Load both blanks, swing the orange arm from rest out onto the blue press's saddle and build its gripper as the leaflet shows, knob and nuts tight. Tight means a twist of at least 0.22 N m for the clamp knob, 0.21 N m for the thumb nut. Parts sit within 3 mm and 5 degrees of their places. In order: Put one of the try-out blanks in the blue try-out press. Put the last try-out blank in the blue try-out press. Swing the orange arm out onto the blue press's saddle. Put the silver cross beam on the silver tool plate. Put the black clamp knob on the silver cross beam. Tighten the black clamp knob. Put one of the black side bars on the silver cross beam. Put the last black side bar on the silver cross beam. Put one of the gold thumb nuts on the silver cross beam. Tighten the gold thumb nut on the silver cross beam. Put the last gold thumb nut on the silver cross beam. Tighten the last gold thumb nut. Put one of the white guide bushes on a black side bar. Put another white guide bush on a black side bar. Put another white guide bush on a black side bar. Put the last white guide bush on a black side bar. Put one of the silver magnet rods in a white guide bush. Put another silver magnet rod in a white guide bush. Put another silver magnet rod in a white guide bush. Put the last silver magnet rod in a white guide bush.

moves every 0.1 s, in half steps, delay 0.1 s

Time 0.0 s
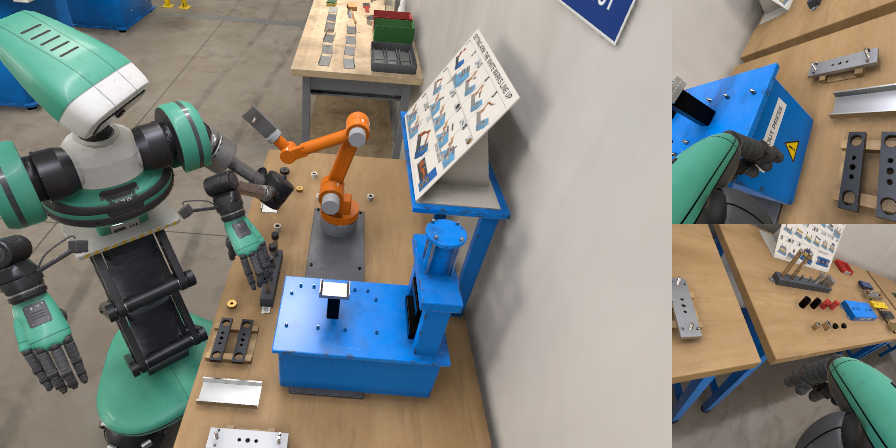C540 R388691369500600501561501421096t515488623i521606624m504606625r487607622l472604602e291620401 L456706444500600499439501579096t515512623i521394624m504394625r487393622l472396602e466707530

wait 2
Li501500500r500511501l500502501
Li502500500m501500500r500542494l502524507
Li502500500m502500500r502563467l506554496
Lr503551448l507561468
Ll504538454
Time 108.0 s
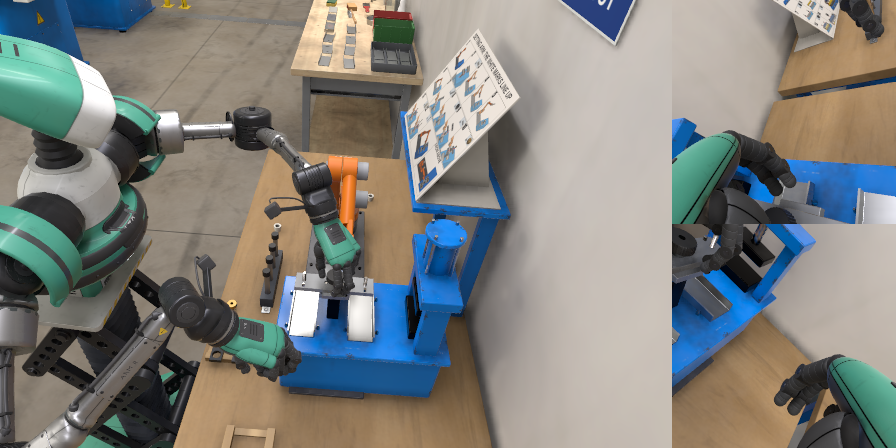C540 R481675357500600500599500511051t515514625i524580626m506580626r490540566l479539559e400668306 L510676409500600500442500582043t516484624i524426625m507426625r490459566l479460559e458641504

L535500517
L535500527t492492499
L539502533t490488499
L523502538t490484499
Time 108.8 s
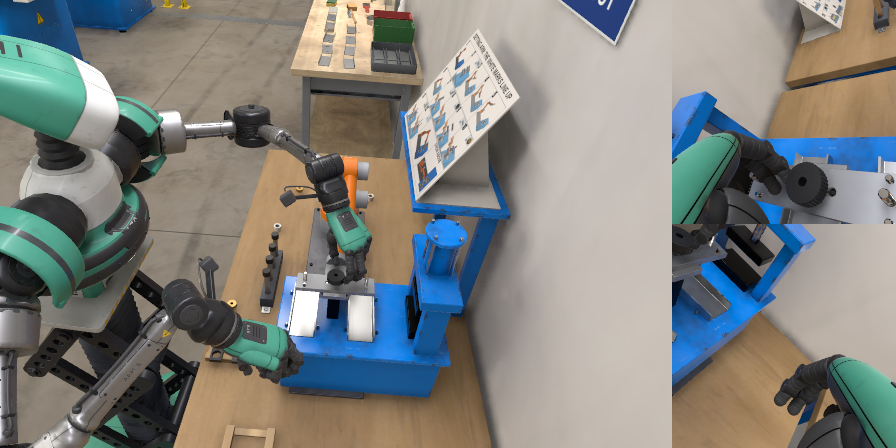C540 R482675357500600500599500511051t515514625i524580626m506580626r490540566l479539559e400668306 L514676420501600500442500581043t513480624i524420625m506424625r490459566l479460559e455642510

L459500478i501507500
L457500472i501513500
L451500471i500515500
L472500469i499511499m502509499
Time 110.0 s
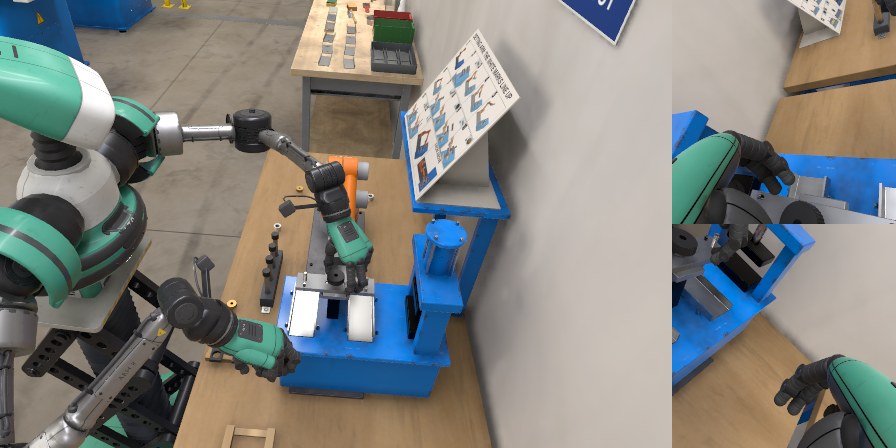C540 R480675357501600500599499511051t515514625i524580626m506580626r490540566l479539559e400668306 L516676412500600500442500581053t519492625i524424625m506424625r490459566l479460559e458642502

L472502509
L452498498500496500500t500499500e490494527
L469496498500488500500t503503501e495490514
L490498500500482500500t505504501
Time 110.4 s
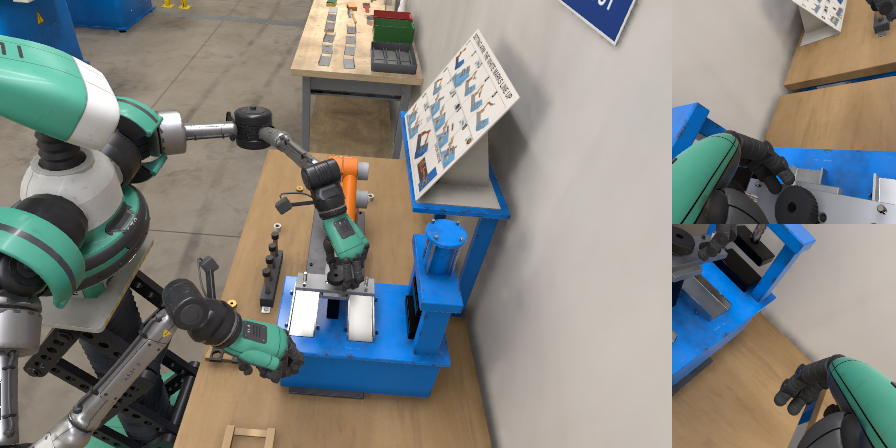C540 R482675357500600500599500511051t515514625i524580626m506580626r490540566l479539559e400668306 L512676414500600500440500580041t512480623i524424625m507424625r490459566l479460559e457642507

L501502502500478500500
L504500499500482500500t501501500
hold
hold
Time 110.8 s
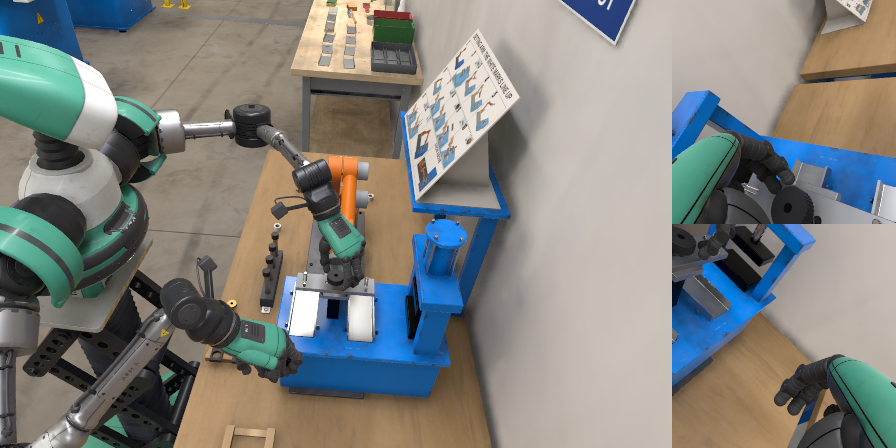C540 R481675357500600500599500511051t515514625i524580626m506580626r490540566l479539559e400668306 L512676414500600500430500571044t515482624i524424625m507424625r490459566l479460559e457641507

hold
hold
hold
L497502502501500502500t500495500i500504500m500505500
L495504504
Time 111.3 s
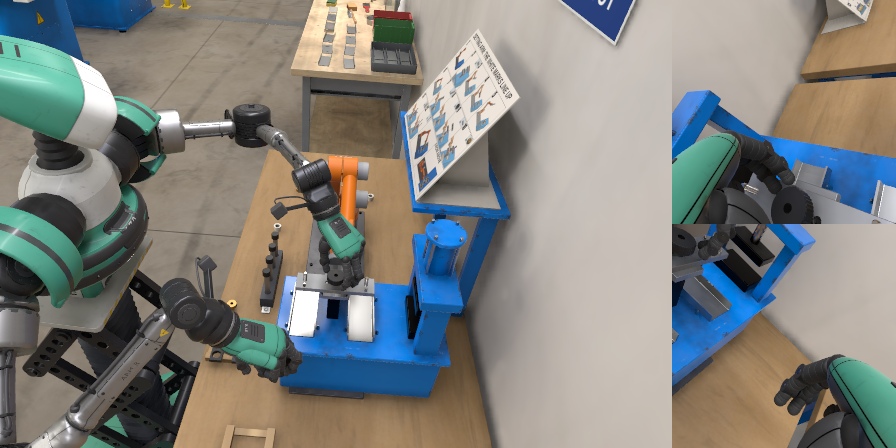C540 R481675357500600500599500511051t515514625i524580626m506580626r490540566l479539559e400668306 L512676414500600500430500571044t515482624i524424625m507424625r490459566l479460559e457640507

L495502504i500504500
Lt500497500i500504500m500505500
L498500501t500497500i500499500m499500500
Lt500497500i500499500
Lt499496500m500499500
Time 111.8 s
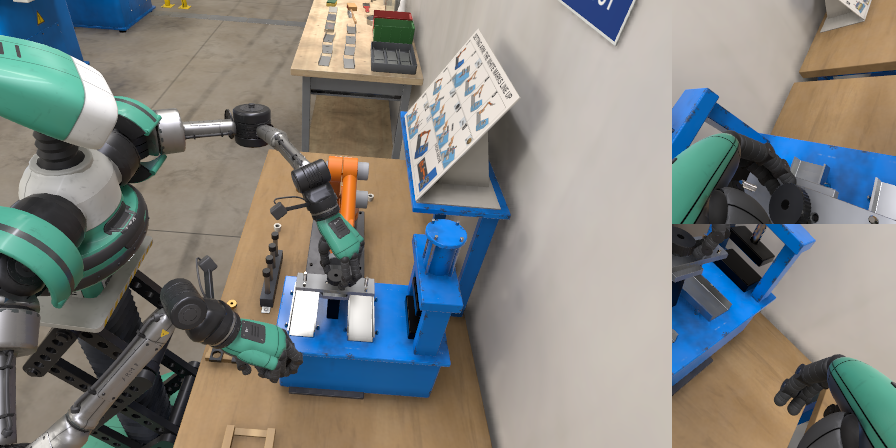C540 R481675357500600500599500511051t515514625i524580626m506580626r490540566l479539559e400668306 L511677414500600500430500571035t516477624i524427625m506428625r490459566l479460559e457641507

L498500501500502500500t500495499i499504500m500504499
L500500500500516500500t501483496i499511498m500511497r500500498l500500498
L500500500500530500500t503472490i498517496m500518494r500500497
L500500500500536500500t503469488i498518495m500518493l501500497
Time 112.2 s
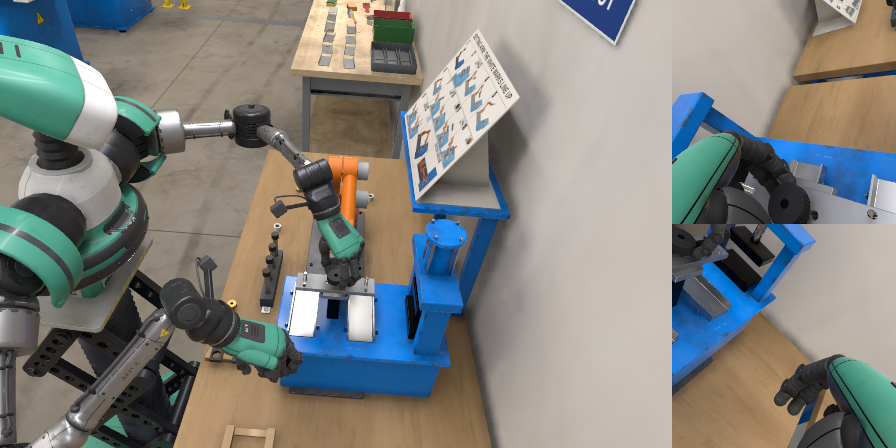C540 R481675357500600500599500511051t515514625i524580626m506580626r490540566l479539559e400668306 L511677415500600500436499577031t516474624i524428625m506428625r490459565l478460558e456641508

L500498500500534500500t503468487i498519495m500518493r500500497
L500498500498522501500r500500497l501499498
Ll500500498
L497498500t502468487r500500497l500500498
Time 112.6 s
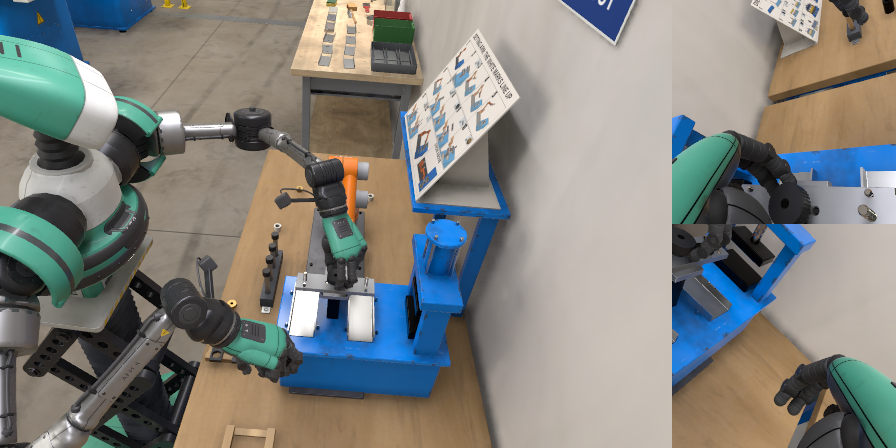C540 R481675357500600500599500511051t515514625i524580626m506580626r490540566l479539559e400668306 L511677415499600500452500588029t516473624i524428625m506429625r490459561l479460555e457643507

hold
L497498500500502500500r500499497l500499498
L497498500500514500500
L497498500500526500500
L497498500500532500500r499499499l500499498
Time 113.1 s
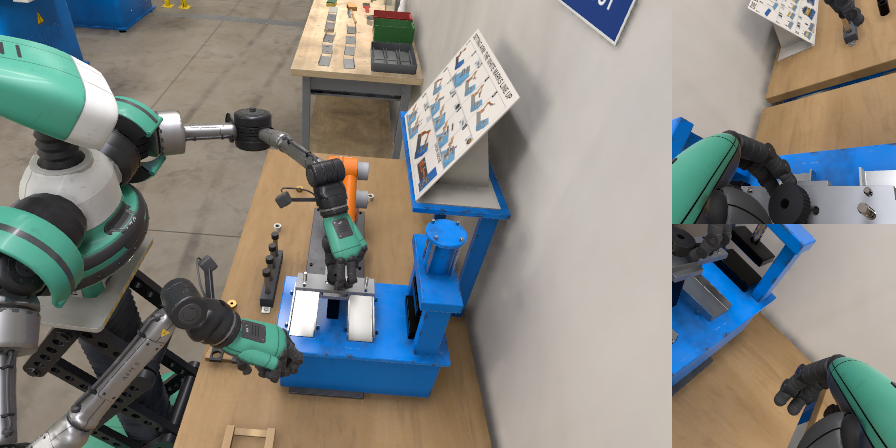C540 R481675357500600500599500511051t515514625i524580626m506580626r490540566l479539559e400668306 L511677415499600500456500590029t516473624i524428625m506429625r490459558l479459553e457643506

L497498500499532498500e505498489
L497498500499532498500
L497498500500532500500t501468487r500499499
L497498500500532500500
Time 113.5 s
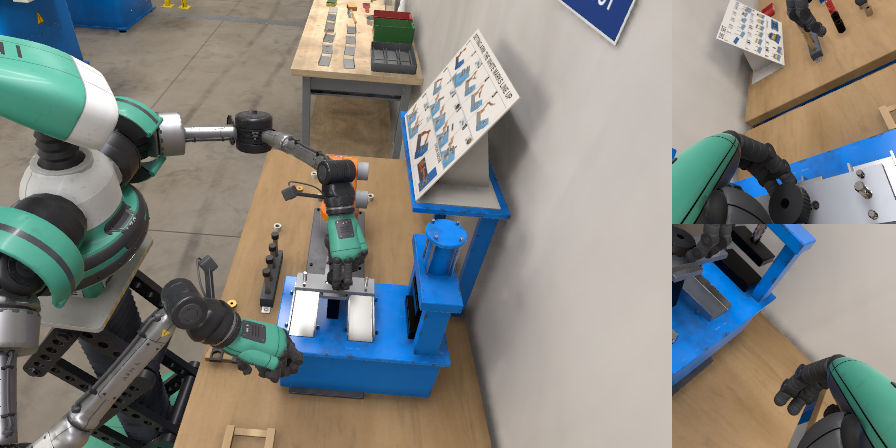C540 R481675357500600500599500511051t515514625i524580626m506580626r490540566l479539559e400668306 L512677415500600500478500597029t517473624i524428625m506429625r490458557l478458551e458643504

L497498500500532500500
L497498500500534500500
L497498500500532500500t497468487m500517494
L497498500500524500500
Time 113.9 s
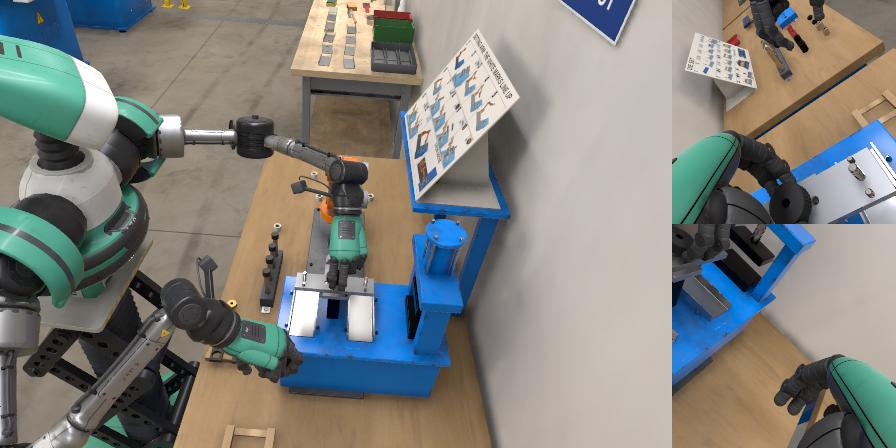C540 R481675357500600500599500511051t515514625i524580626m506580626r490540566l479539559e400668306 L512677415500600500501500600030t520473624i524428625m506430625r490457556l478458551e459644499

L496498501500516500500
L494498502500514500500
L494498502500512500500
L497498502500500500500t496468487m500514495
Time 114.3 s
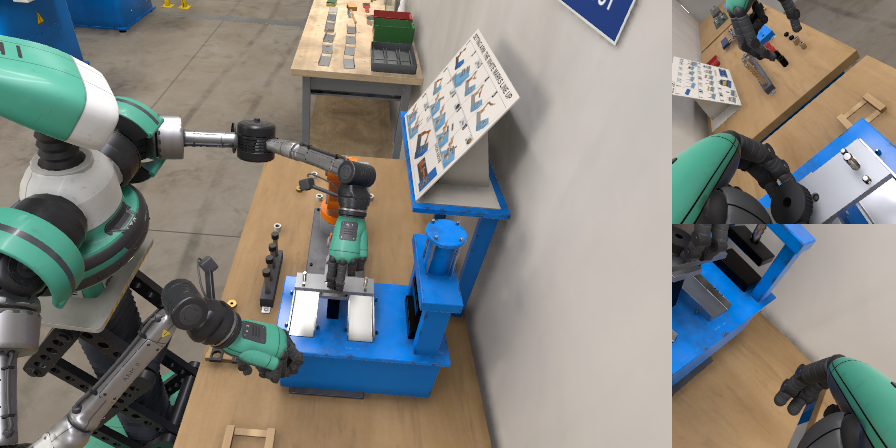C540 R482675357500600500599500511051t515514625i524580626m506580626r490540566l479539559e400668306 L512677414500600500514500599029t519473624i523428625m506431625r490457556l478458551e460645495

hold
L496498501
hold
hold
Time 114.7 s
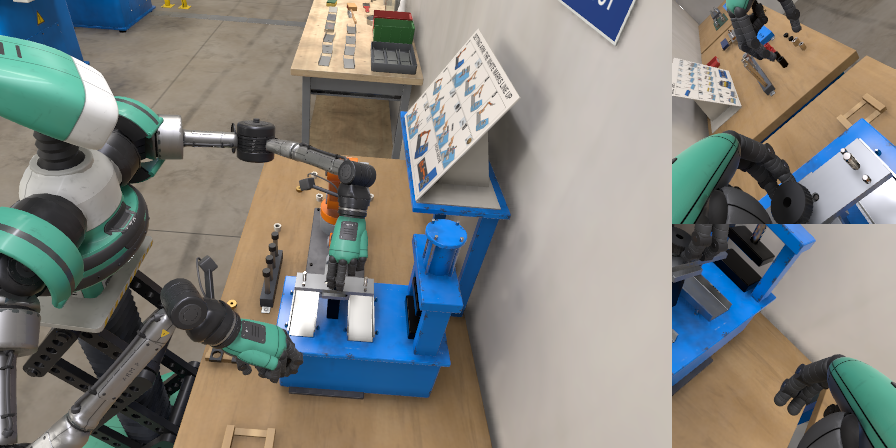C540 R481675357500600500599500511051t515514625i524580626m506580626r490540566l479539559e400668306 L512677414500600500514500599029t517473624i523428625m505431625r490457556l478458551e460645495

L498498501500500500500
Lt496468487
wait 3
L498498501500500500500
hold
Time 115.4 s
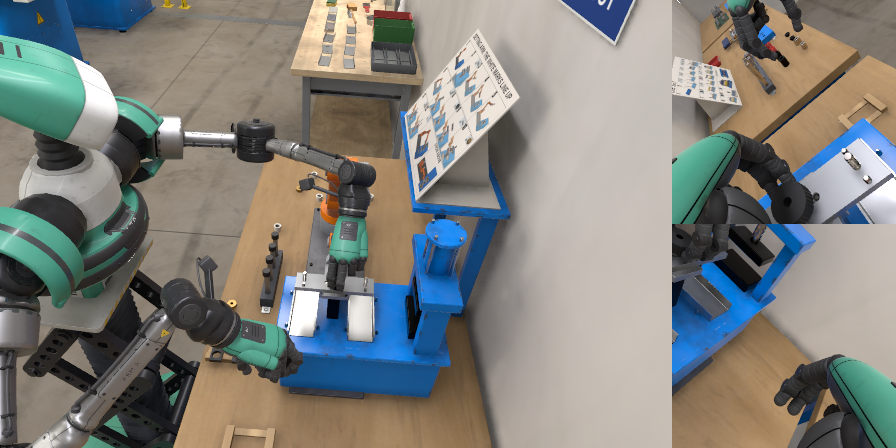C540 R481675357500600500599500511051t515514625i524580626m506580626r490540566l479539559e400668306 L512677414500600500513500599028t516473624i524428625m506432625r490457556l478458551e460645495

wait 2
Lt498481494i499512497m500509497
Lt500497500i500502500m500502500
Lt500501500i500499500m500499500
Lt500501500i500499500m500498500
L498500501t499501500i500498500
Lt500502500i500498500m500498500
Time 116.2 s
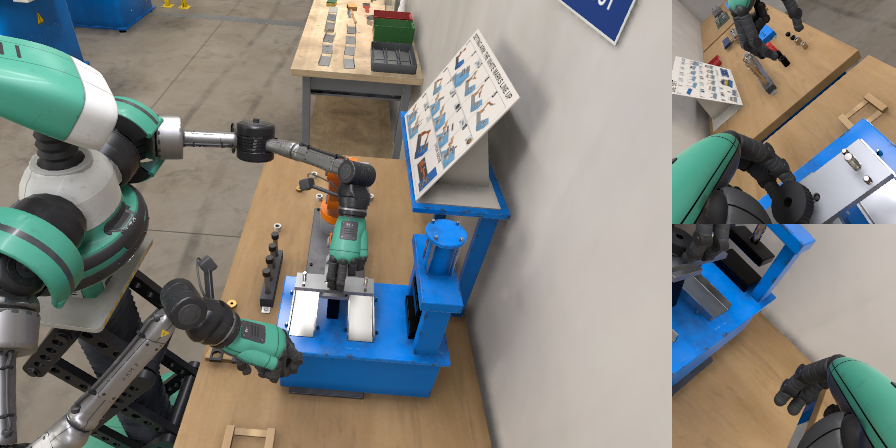C540 R481675357500600500599500511051t515514625i524580626m506580626r490540566l479539559e400668306 L512677414500600500513500599033t516475624i524426626m505429625r490457556l478458551e460645495

Lt500508500i500494500m500494500r500501502l500501502
Lt500507500i500496500m501494500r500501504l500501503
Li500499500m501497500r500503505l501502506
Lt500501500i500503500r500501506l500501504
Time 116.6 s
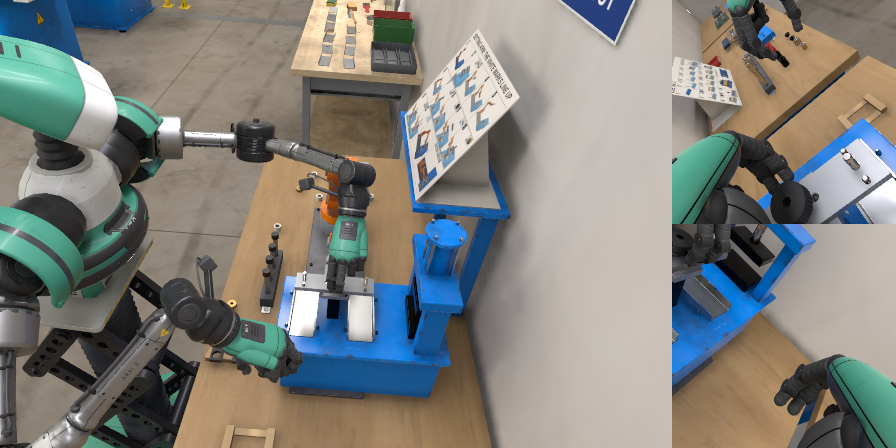C540 R481675357500600500599500511051t515514625i524580626m506580626r490540566l479539559e400668306 L512677414500600500513500599045t515482624i524421626m506424625r490458559l478459553e460645495

Ll500500502
Lr500499503l500500502
Li500501500r500500502
Lr500500502
Ll500500502
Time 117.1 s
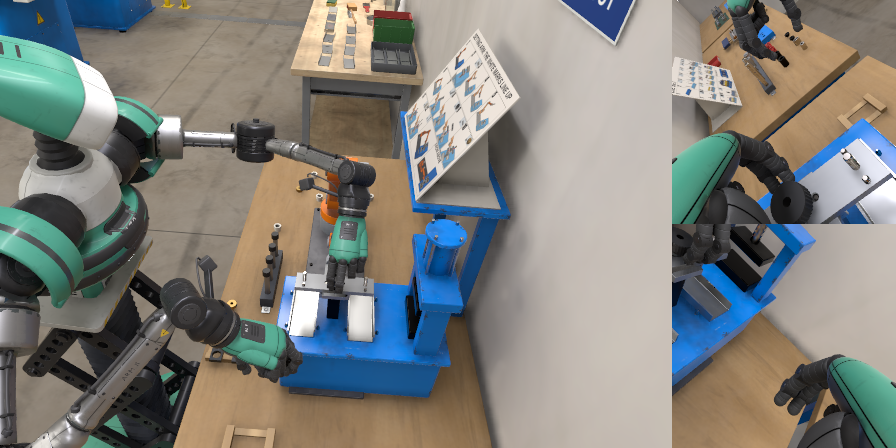C540 R481675357500600500599500511051t515514625i524580626m506580626r490540566l479539559e400668306 L512677414500600500513500599043t515482624i524424626m506424625r490459565l478460558e460645495

hold
L500498500l501500501
L497494500500502500500
L497480500
L498452501
L496434508500496500500
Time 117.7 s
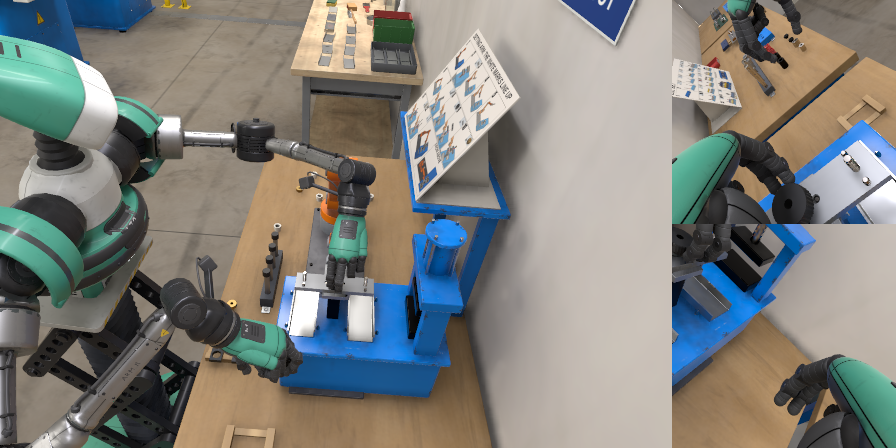C540 R481675357500600500599500511051t515514625i524580626m506580626r490540566l479539559e400668306 L512675414500600500514500599043t515482624i524424626m506424625r490459566l479460559e460644495

L491436524500484500500
L485450543500472500500
L483466555500466500500
L483480557500464500500e473490575
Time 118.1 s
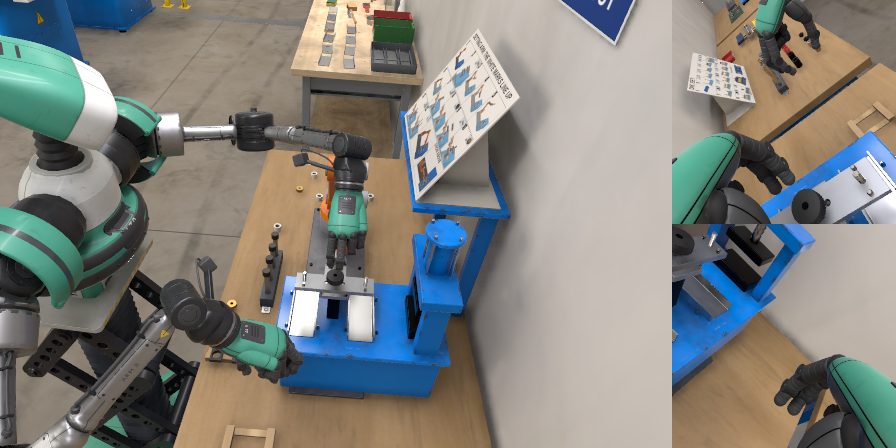C540 R481675357500600500599500511051t515514625i524580626m506580626r490540566l479539559e400668306 L510663419501600500503500600043t515482624i524424626m506424625r490459566l479460559e459640501

L481486556501464502500
L480486554501464502500
L482486553500464500500
L481484556500464500500
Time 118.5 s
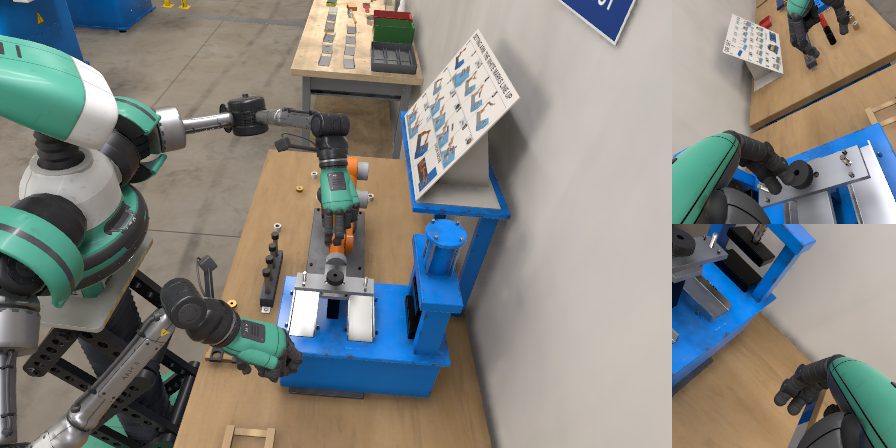C540 R481675357500600500599500511051t515514625i524580626m506580626r490540566l479539559e400668306 L506659432501600500475500597043t515482624i524424626m506424625r490459566l479460559e452638517

L481484556501464502500
L481484556501464502500
L481486556500464500500
L481486556500464500500
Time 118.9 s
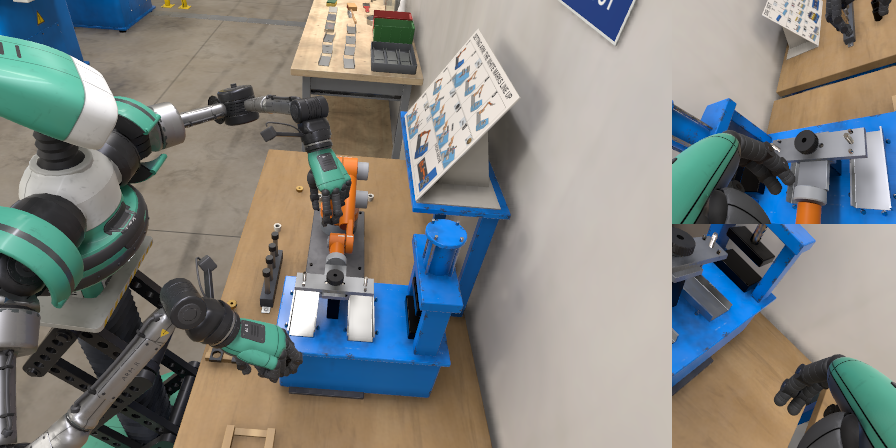C540 R481675357500600500599500511051t515514625i524580626m506580626r490540566l479539559e400668306 L502656444500600500450500586043t515482624i524424626m506424625r490459566l479460559e444637528

L481484556501464502500
L483484555501464502500
L483486555501466502500
L480486554500466500500e456486532
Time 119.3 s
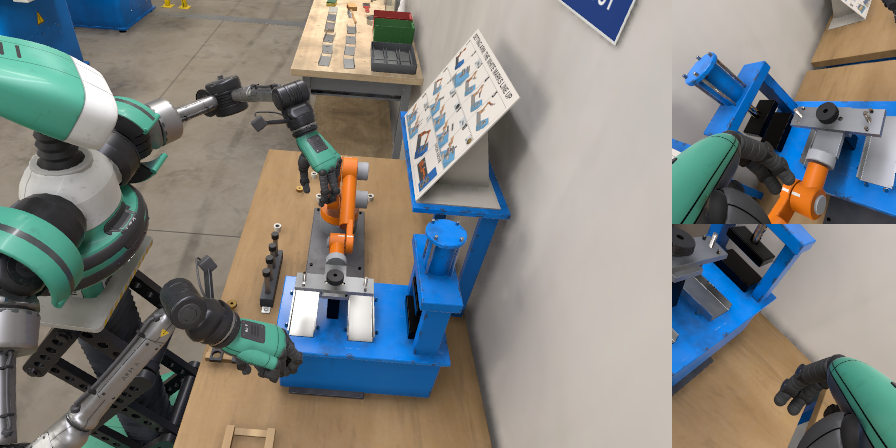C540 R481675357500600500599500511051t515514625i524580626m506580626r490540566l479539559e400668306 L498653456500600500428500569043t515482624i524424626m506424625r490459566l479460559e435635537

L481484556500464500500
L481486556501464502500
L480486554501464502500
L484486549501468502500
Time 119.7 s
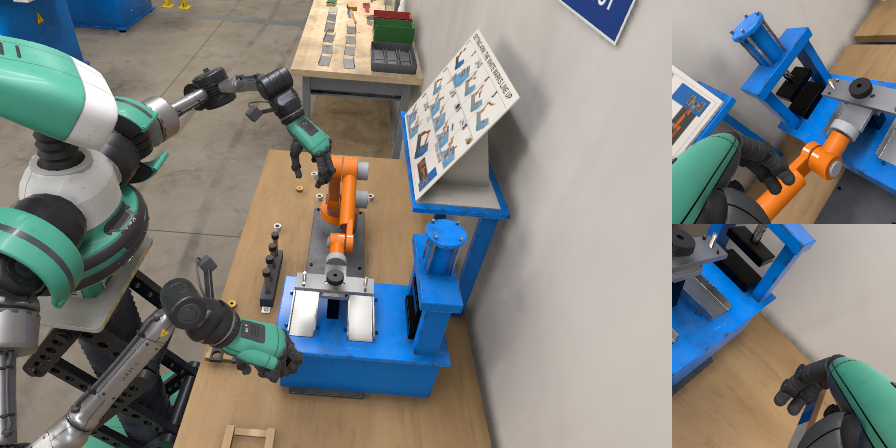C540 R481675357500600500599500511051t515514625i524580626m506580626r490540566l479539559e400668306 L494650468500600500412500547043t515482624i524424626m506424625r490459566l479460559e425633543

L488490538501474502500
L492494526500484500500
L495496511500492500500
hold
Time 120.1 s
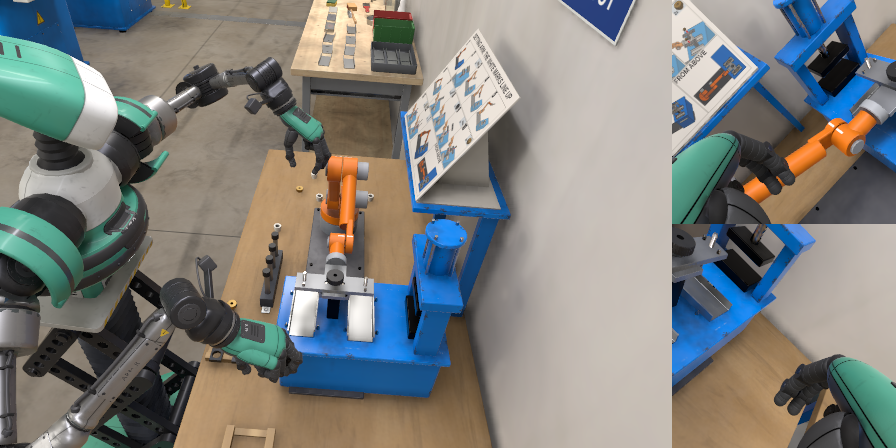C540 R481675357500600500599500511051t515514625i524580626m506580626r490540566l479539559e400668306 L491648477500600500404500529043t515482624i524424626m506424625r490459566l479460559e420633546

hold
L500500500
B498499500
B490496501
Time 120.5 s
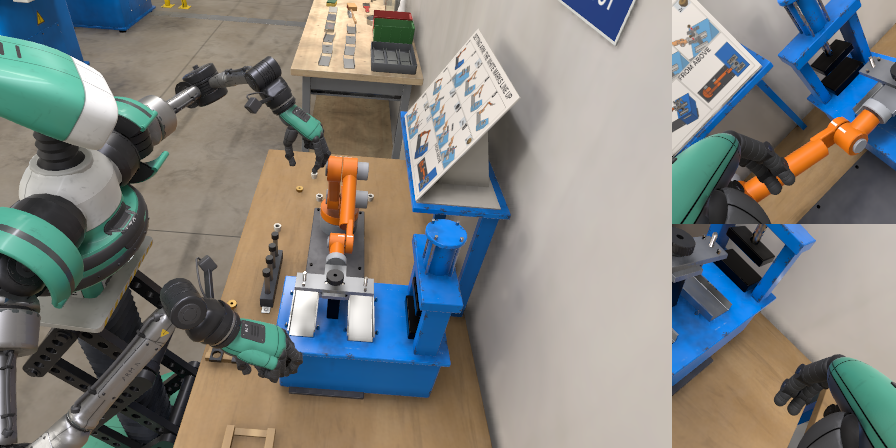C540 R481675357500600500599500511051t515514625i524580626m506580626r490540566l479539559e400668306 L491647477500600500404500528043t515482624i524424626m506424625r490459566l479460559e420633546

B477492502
L489494498502500499500 B465487503
B456484503
B451482504
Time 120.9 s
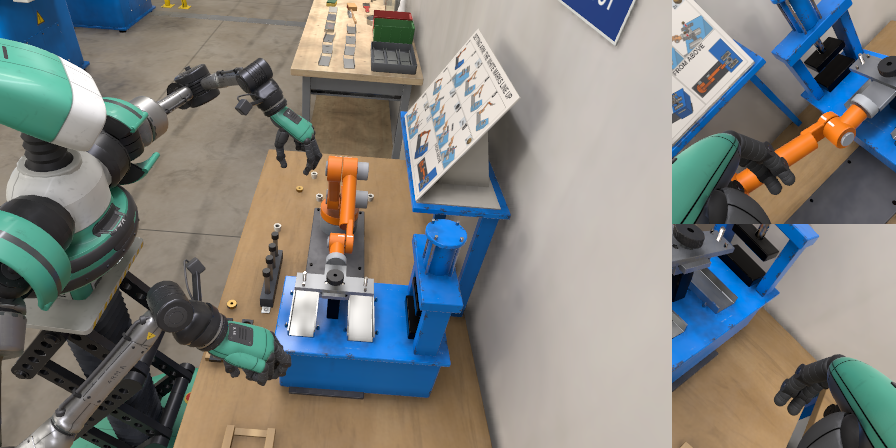C540 R474676356500600500599500512051t515514625i524580626m506580626r490540566l479539559e391668304 L483648475499600500404499528043t515482624i524424626m506424625r490459566l479460559e410633544

B450481504
B453482504
B460485503
B470489502
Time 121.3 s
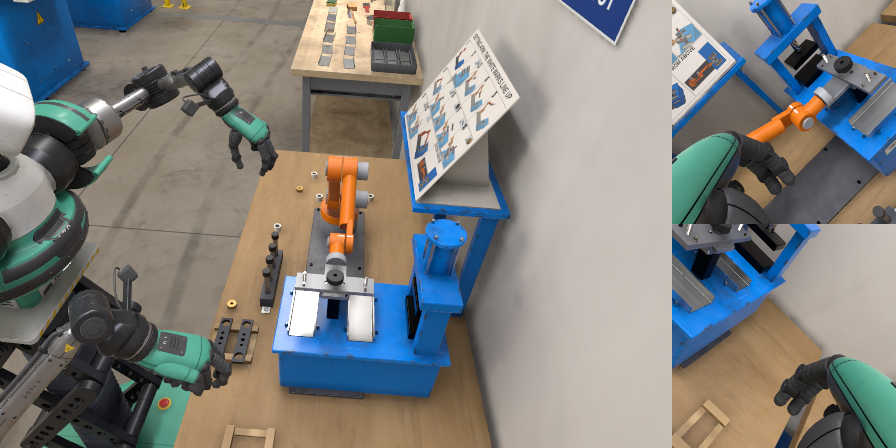C540 R451675350501600500599499513051t515514625i524580626m506580626r490540566l479539559e371668298 L458647470500600500404500526043t515482624i524424626m506424625r490459566l479460559e387633538

B482493501
L510504503
hold
hold
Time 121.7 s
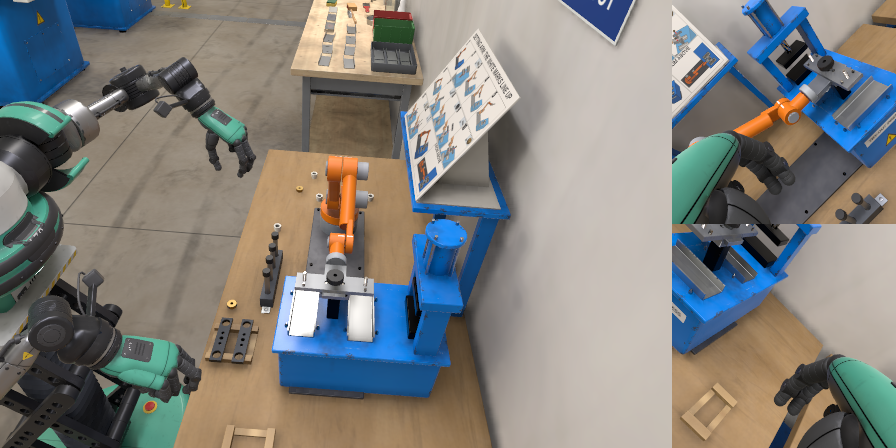C540 R442675347501600500599499513051t515514625i524580626m506580626r490540566l479539559e363668295 L449647467501600500403500526043t515482624i524424626m506424625r490459566l479460559e377633535

hold
hold
hold
hold
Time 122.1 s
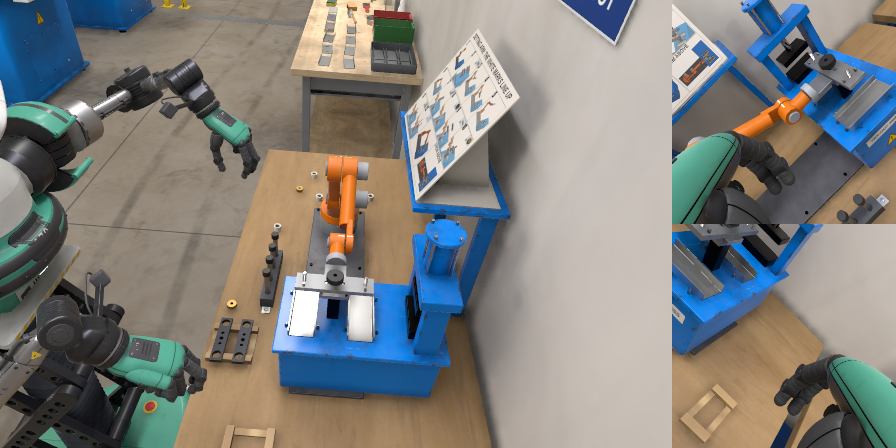C540 R443675348500600500599500513051t515514625i524580626m506580626r490540566l479539559e363668295 L450647468500600500403500526043t515482624i524424626m506424625r490459566l479460559e378633535

hold
hold
hold
R499518528500502500500t500505500i500495500m500494500
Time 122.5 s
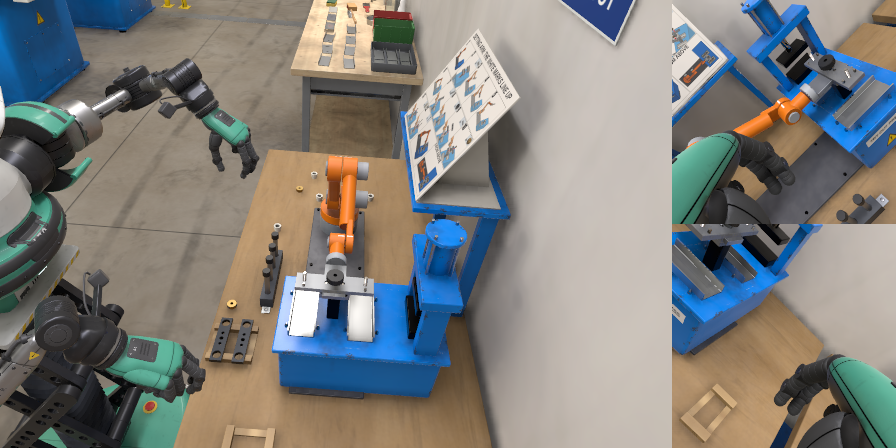C540 R443675348500600500599500513051t515514625i524580626m506580626r490540566l479539559e363668295 L450647468500600500403500526043t515482624i524424626m506424625r490459566l479460559e377633535

R497538557500504500500
R500550574500506500500i500495500m500494500
R502556583500506500500t500500499i500499500m500499500
R502560588500506500500t500508499i500495499m500496499r500500499l500500499
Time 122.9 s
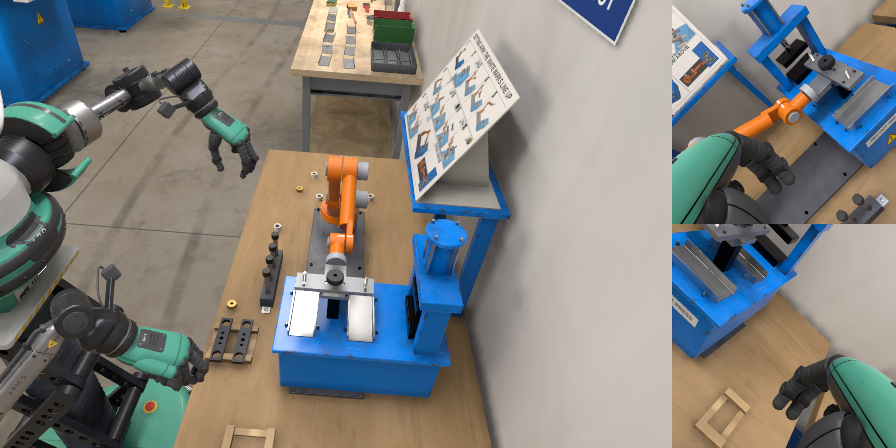C540 R443682358500600500599500511042t515518625i524575626m506574626r490540566l479539559e367673299 L450647467500600500403500526043t515482624i524424626m506424625r490459566l479460559e378633535

R501560586500506500500t500501500i500498500m500499500r500499500l500499500
R500558584502506499500t500504500i500497500m500497499r500499500
R498558586502506499500t500499500i500501500m500501500r500500501l500500501
R498558586500506500500
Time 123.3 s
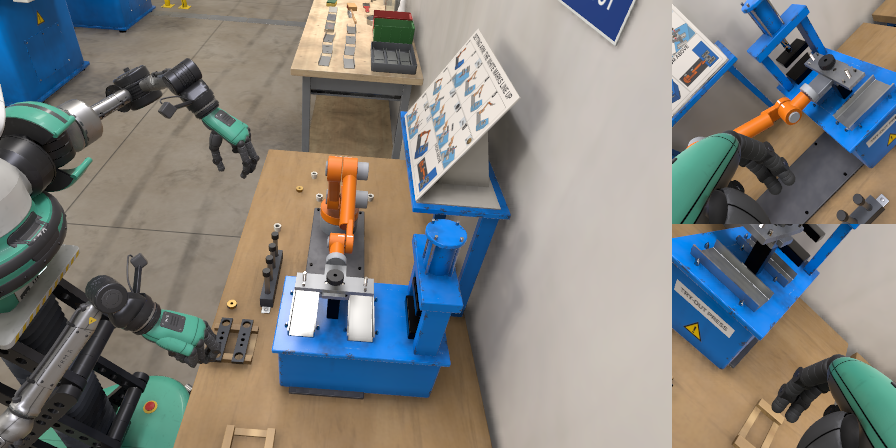C540 R443695377500600500600500506036t515522624i524572625m506572625r490540566l479539559e375682311 L450647468500600500403500526043t515482624i524424626m506424625r490459566l479460559e378633535

R500558584500506500500i500501500
R501558586500506500500
R501560586500506500500
R500558584502506499500
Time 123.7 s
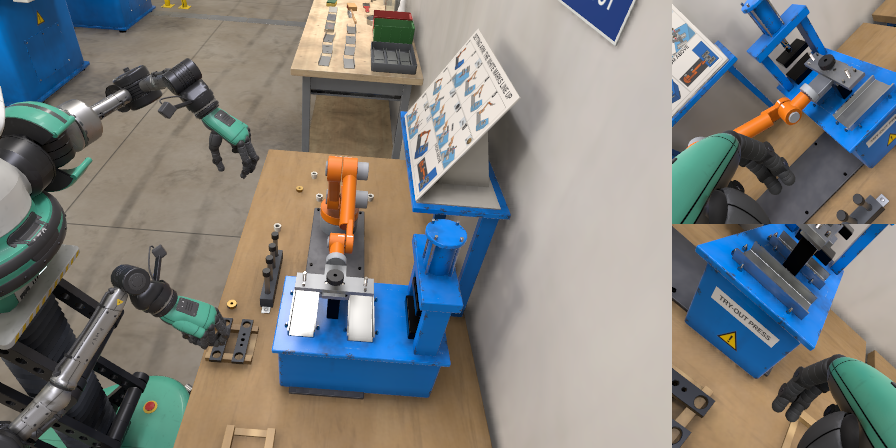C540 R443708395499600500600501501036t515522624i524573625m506573625r490540566l478539560e380690325 L450647468500600500403500526043t515482624i524424626m506424625r490459566l479460559e378633535

R498558586502506499500
R500560584500506500500
R500560577500506500500e509514563
R499558553e501510539
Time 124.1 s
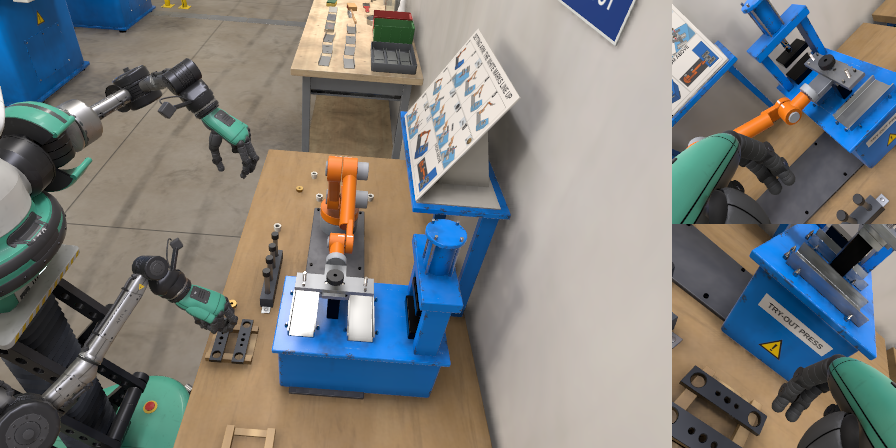C540 R443721414499600500600501496036t515522624i524573625m506573625r490540567l478539560e382696340 L450647468500600500403500526043t515482624i524424626m506424625r490459566l479460559e378633535

R500550527e493508518
R499530508
hold
hold
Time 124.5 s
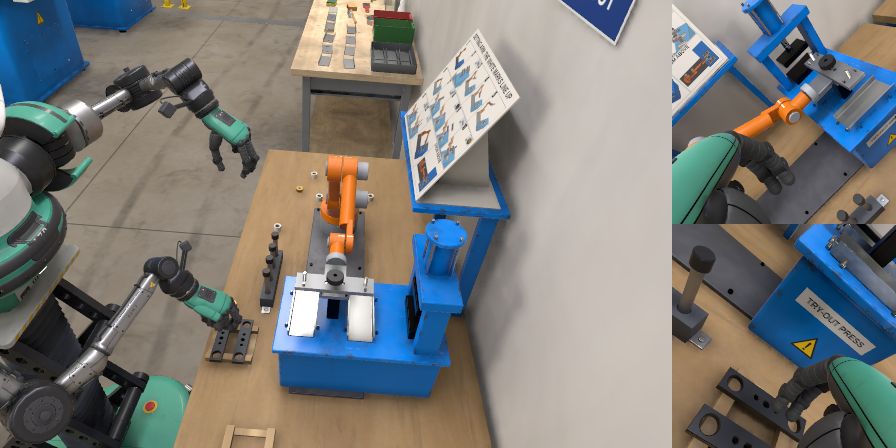C540 R443731422499600500600501495036t515522624i524573625m506573625r490540567l478539560e382697346 L450647468500600500403500526043t515482624i524424626m506424625r490459566l479460559e378632536

hold
R500522500500502497500
R499544498
R498554497500502500500
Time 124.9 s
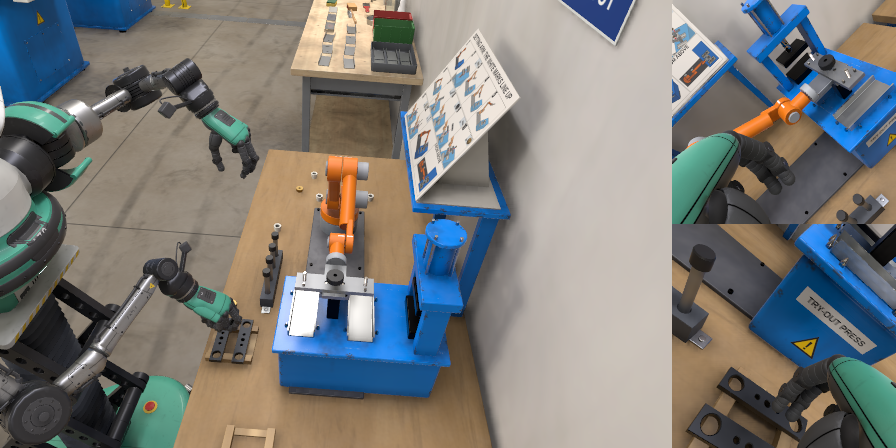C540 R443733422500600500600500494036t515522624i524573625m506573625r490540567l478539560e381698346 L450647468500600500403500526043t515482624i524424626m506424625r490459566l479460559e377632536

R499550496
R499542498
R500530500
R500516500
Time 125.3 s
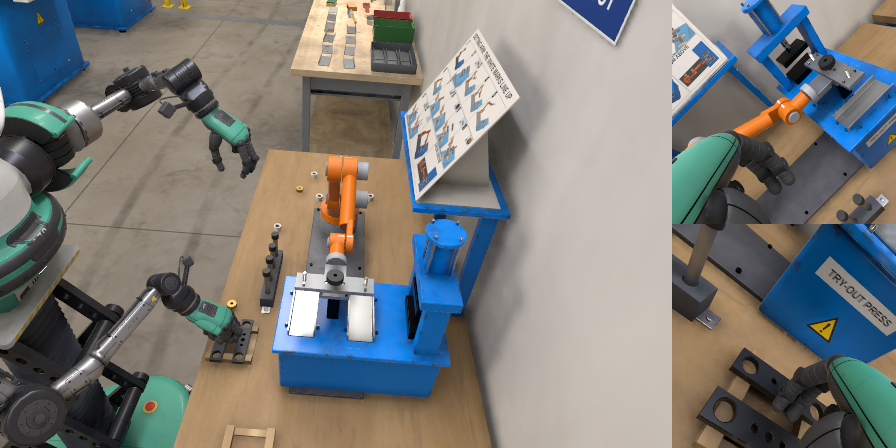C540 R442744421500600500600500494036t515522624i524573625m506573625r490540567l478539560e378700346 L450647468500600500403500526043t515482624i524424626m506424625r490459566l479460559e377633536

hold
hold
Rm501501501
R500502500t500502501i500497500m501498501
R500506500t500507500i500492500m500493500
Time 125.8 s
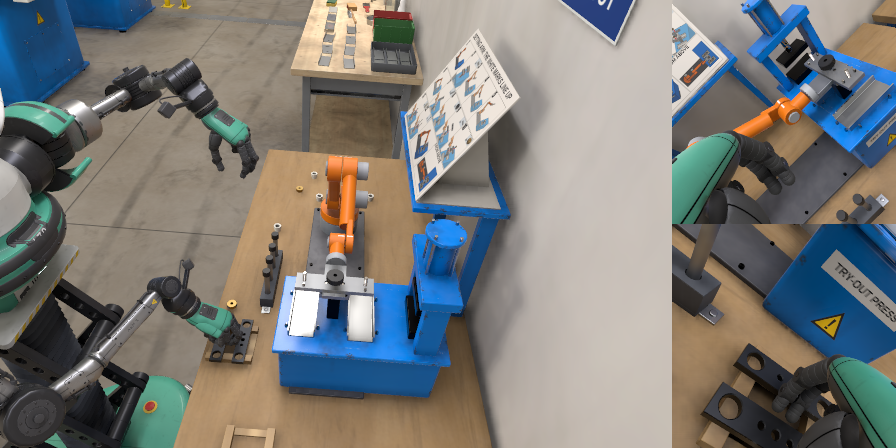C540 R442746421501600500600499494036t515522624i524573625m506572625r490540567l478539560e378700346 L450647468500600500403500526043t515482624i524424626m506424625r490459566l479460559e377633536

R500508500t500511500i500488500m500489500
R498508501t500503499i500499499m500499499r500500499
Rt501515496i499496498m500495498r500500498l500500498
R498510501501500504500t503529489i498490496m499490495r500500497l501500497
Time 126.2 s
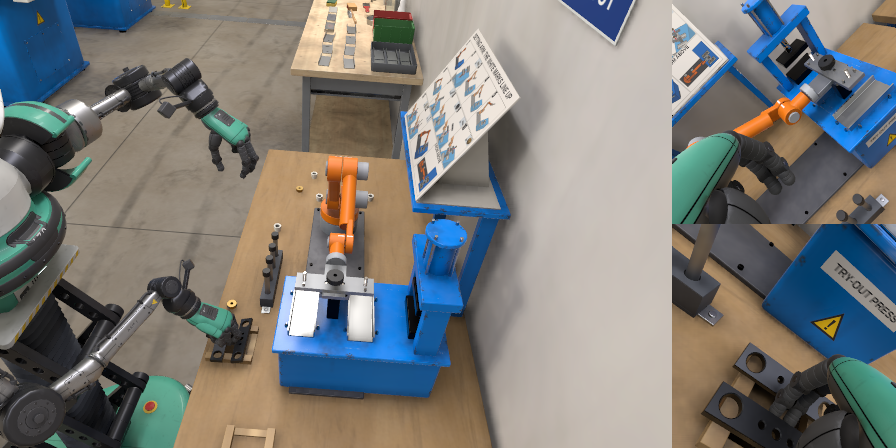C540 R443746422501600500600499493027t515525625i524566626m506566626r490540566l478539560e378700346 L450647468500600500403500526043t515482624i524424626m506424625r490459566l479460559e377632535

R500508500t504536484i498484494m499484493r500500497
R499504498t504534485i498483494r500500497l501501497
R499496498500500503500t503535485i498481494m500482493r500500497e508496497
R503466498r500500497l500500498e514492495
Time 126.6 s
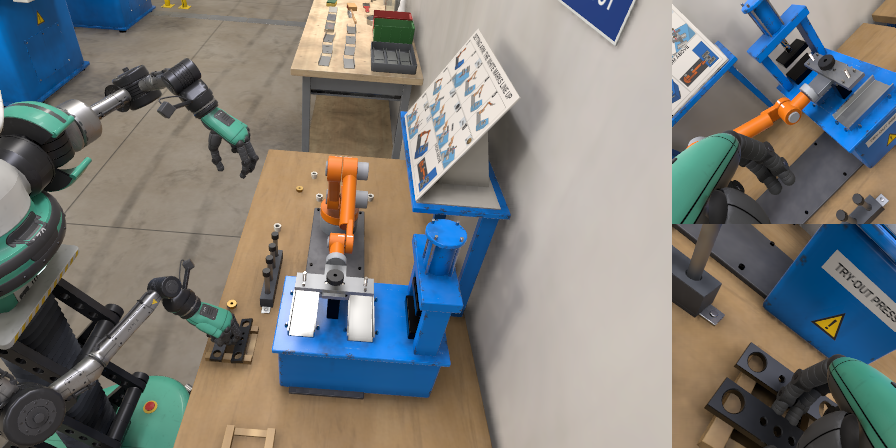C540 R442746422501600500600499493024t516529623i523567625m506567624r490540563l479539557e377700347 L450647468500600500403500526043t515482624i524424626m506424625r490459566l479460559e377633536

R510430493r500500497l500500498e520486493
R524410482l500500498
R539408472m498481492r500501497l500501498
R550408466
